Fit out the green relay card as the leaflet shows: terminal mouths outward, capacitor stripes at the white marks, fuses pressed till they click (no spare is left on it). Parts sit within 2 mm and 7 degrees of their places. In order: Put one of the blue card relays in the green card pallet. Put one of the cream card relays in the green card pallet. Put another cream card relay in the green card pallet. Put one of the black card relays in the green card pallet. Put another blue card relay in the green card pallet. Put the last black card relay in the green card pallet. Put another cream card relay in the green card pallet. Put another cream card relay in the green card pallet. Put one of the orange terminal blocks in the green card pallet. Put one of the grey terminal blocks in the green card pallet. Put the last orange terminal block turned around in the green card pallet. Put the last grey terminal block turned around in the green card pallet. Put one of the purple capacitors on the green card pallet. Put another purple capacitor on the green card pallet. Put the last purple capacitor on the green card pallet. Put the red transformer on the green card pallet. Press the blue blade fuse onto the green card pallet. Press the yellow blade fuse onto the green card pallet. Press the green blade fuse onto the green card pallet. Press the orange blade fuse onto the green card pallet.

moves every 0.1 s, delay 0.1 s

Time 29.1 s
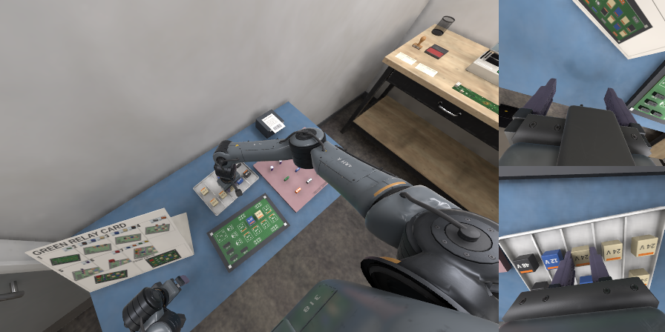C564 R477713325500600500429500430030e543611319 L434698219500600500567500574094e485647146

R501466496500492500500
R504472488500477500500
R507485478499461500500
R508495474499455499500
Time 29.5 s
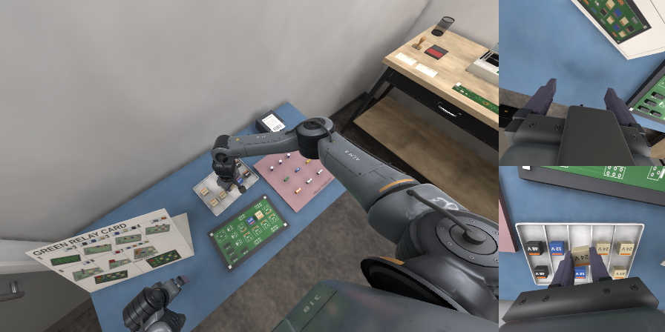C564 R479702319500600500457500410030e547605324 L434699219500600500567500574094e485647146

R507498474500454500500e500490505
R507499474500453500500e500491504
R509500475500453500500e499494503
R508501474500454500500e498494502
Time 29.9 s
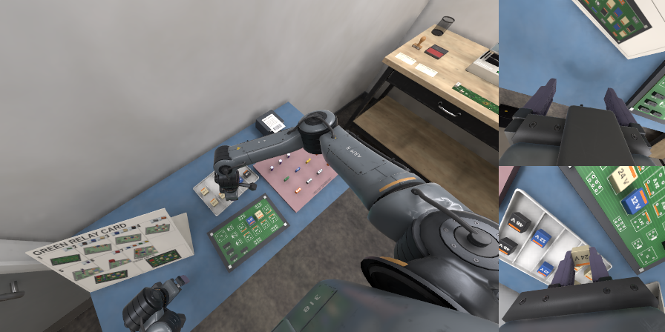C564 R483702308500600500528500404030e547601326 L434699219500600500567500574094e485647146

R508500474500454500500e496494501
R508499474500454500500e494493501
R508500475500453500500
R508500475500453500500
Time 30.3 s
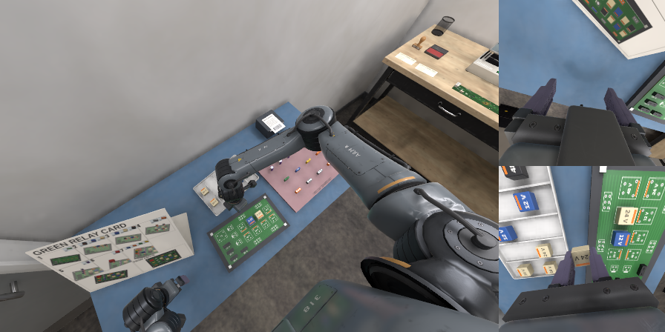C564 R487702296500600500585500447030e545598326 L434699219500600500567500574094e485647146

R507500474500454500500
R507500473500454499500
R508500474500454499500e485492498
R507501477500457500500e486492498
